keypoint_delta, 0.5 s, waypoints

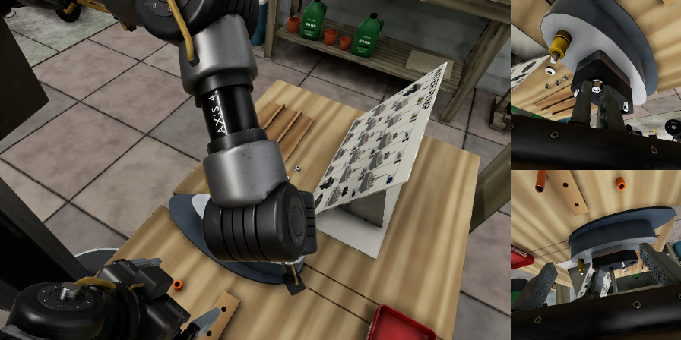R -84 477 157, 35 81 47, -80 0 60, 110. L 43 520 290, -6 88 47, -99 0 -11, 12. Base. Camera 1468, 4 77 63, 100 -5 0

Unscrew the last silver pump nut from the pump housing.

R499500501 L520500507472501480444500493 B500500500
